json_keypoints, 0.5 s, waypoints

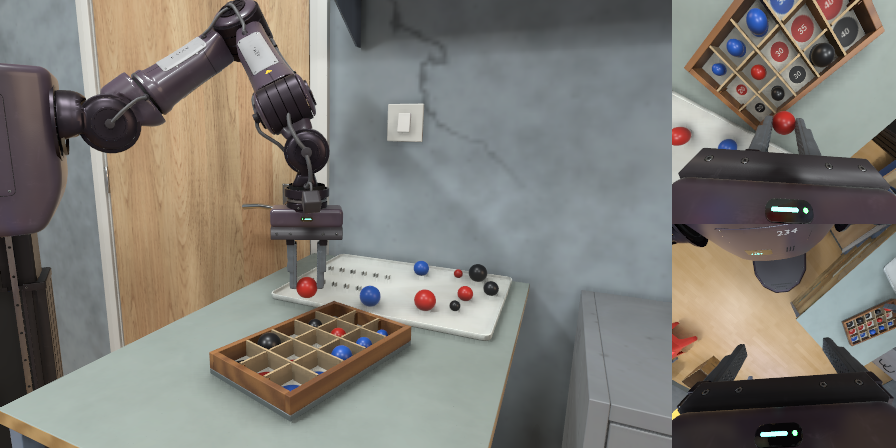R 307 16 470, 0 0 -100, 0 100 0, 110. L 347 494 90, -1 0 -100, -40 -92 1, 32. Base. Camera 1013 221 336, -88 43 -21, 44 90 1
{"right": {"points": [307.2, 16.6, 589.9, 307.0, -48.6, 470.0, 306.9, 81.4, 469.9]}, "left": {"points": [348.1, 494.3, 209.7, 336.6, 470.0, 89.8, 357.3, 518.0, 89.5]}, "base": [0.0, 0.0, 0.000]}

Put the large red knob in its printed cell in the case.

{"right": {"points": [307.3, 16.3, 590.0, 307.0, -48.6, 470.0, 306.9, 81.4, 470.1]}, "left": {"points": [436.7, 443.3, 206.7, 432.2, 433.4, 86.8, 440.2, 451.7, 86.6]}, "base": [0.1, -0.1, -0.001]}
